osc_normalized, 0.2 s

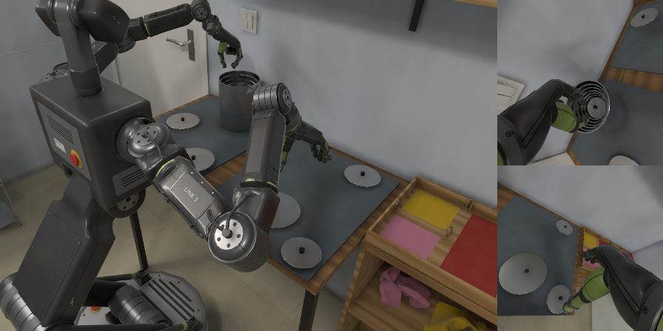R 311 -428 1070, 0 0 -100, 96 -29 0, 96, tips 15 -12 123, 21 106 124, 4 106 125, -13 107 122, -28 104 102. L 632 130 1078, 0 8 -100, -84 55 4, 19, tips 15 -30 124, 24 -64 125, 7 -64 125, -10 -40 66, -21 -39 59. Base. Camera -350 -840 1611, 61 53 -59, 67 -74 2

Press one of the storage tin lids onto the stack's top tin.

[0.000, 0.000, 0.000, 0.000, 0.000, 0.000, -1.00, 0.000, 0.000, 0.000, 0.000, 0.000, 0.000, 0.000, 0.000, 0.000, 0.000, 0.000, 0.000, 0.000, 0.000, 0.000, -0.210, 0.014, 0.022, -0.027, -0.003, -0.144, 0.61, 0.000, 0.000, 0.000, 0.000, 0.000, 0.000, 0.000, 0.000, 0.000, 0.000, 0.000, 0.000, 0.000, 0.000, 0.000, 0.000, 0.000, 0.000]
